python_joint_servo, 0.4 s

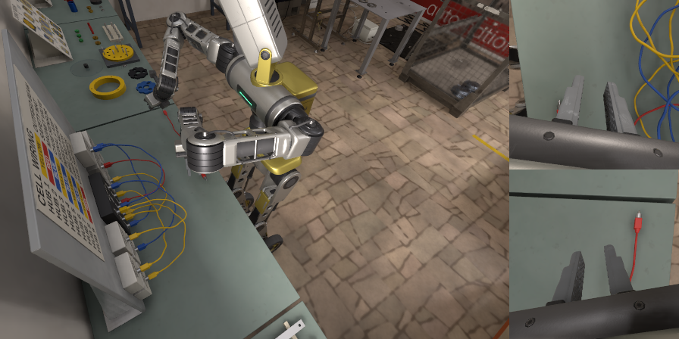R joints 105 79 -128 136 -133 96 -46, 327 -404 966, 21 -56 -80, -95 -31 -3, 25. L joints 102 -3 -112 107 -88 90 0, 324 10 966, 18 38 -91, 95 -30 6, 25. Torso joints 464. Base. Camera 486 563 1743, -37 -47 -80, -84 53 8
right.servo_j([1.839, 1.374, -2.229, 2.378, -2.323, 1.680, -0.803])
right.gripper.move(0.025)
left.servo_j([1.783, -0.051, -1.946, 1.865, -1.531, 1.575, 0.003])
left.gripper.move(0.025)
torso.move(0.464)
base.move(0.000, 0.000, 0.000)

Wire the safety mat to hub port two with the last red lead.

right.servo_j([1.681, 1.455, -2.311, 2.239, -2.435, 1.623, -0.631])
left.servo_j([1.587, -0.287, -1.992, 1.579, -1.453, 1.566, 0.230])
